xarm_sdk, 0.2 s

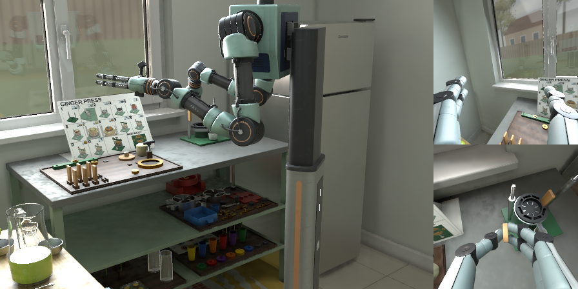R 572 -425 198, 39 -42 -82, -72 -70 2, 2, tips 0 -10 145, 12 9 147, -12 9 147. L 548 251 418, 100 -2 8, -1 -98 -18, 126, tips 0 75 145, 12 -74 147, -12 -74 147. Base. Camera -497 1746 650, 38 -89 -26, -92 -39 -1
right.set_servo_cartesian([572.5, -424.6, 198.3, 178.6, -34.7, -45.0])
right.set_gripper_position(14)
right.move_thumb(0.0, -10.2, 145.4)
right.move_index(11.5, 9.2, 146.7)
right.move_middle(-11.5, 8.8, 146.9)
left.set_servo_cartesian([548.4, 250.7, 418.4, -64.2, -78.8, -116.8])
left.set_gripper_position(850)
left.move_thumb(0.0, 75.1, 145.4)
left.move_index(11.5, -74.1, 146.5)
left.move_middle(-11.5, -74.1, 146.5)
base.move(0.0, 0.0, 0.0)

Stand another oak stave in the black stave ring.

right.set_servo_cartesian([570.1, -452.3, 191.9, 177.2, -34.5, -39.7])
right.set_gripper_position(0)
right.move_thumb(0.0, 11.0, 134.3)
right.move_index(11.5, -6.0, 139.8)
right.move_middle(-11.5, -9.0, 138.8)
left.set_servo_cartesian([548.5, 251.3, 418.2, -64.5, -78.8, -116.5])
base.move(-0.1, 0.3, 0.0)
